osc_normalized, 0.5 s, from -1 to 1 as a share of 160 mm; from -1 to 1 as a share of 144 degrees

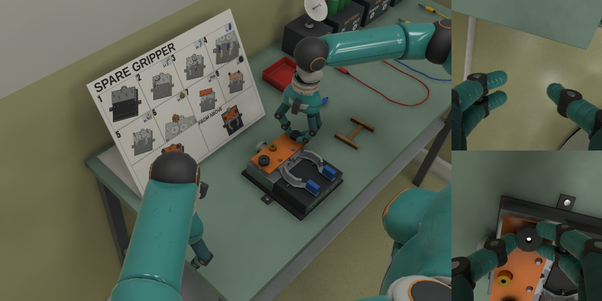R 501 -130 82, 0 0 -100, -96 -28 0, 17, tips 0 -17 145, 12 17 146, -12 17 146. L 420 307 138, 0 0 -100, -98 -22 0, 40, tips 0 29 145, 12 -28 147, -12 -28 146. Base. Camera 79 566 915, 45 -48 -75, -71 -71 3

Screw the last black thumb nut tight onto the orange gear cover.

[-0.004, -0.019, -0.007, 0.000, 0.000, -0.418, 0.97, 0.000, 0.036, -0.024, 0.000, -0.016, -0.013, 0.000, -0.020, -0.004, 0.000, 0.000, 0.000, 0.000, 0.000, 0.000, 0.36, 0.000, 0.000, 0.000, 0.000, 0.000, 0.000, 0.000, 0.000, 0.000, 0.000, 0.000, 0.000]
